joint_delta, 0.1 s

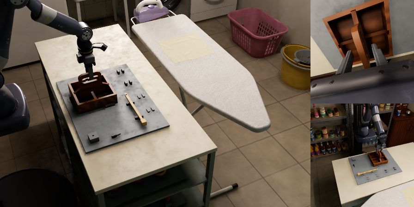R joints -5 36 93 1 51 5, 489 44 159, 0 1 -100, 0 -100 -1, 46. Torso joints 570. Base. Camera 175 -1435 1198, 31 70 -64, 91 -42 -2

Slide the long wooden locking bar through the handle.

R521479475499547525500 B500500500
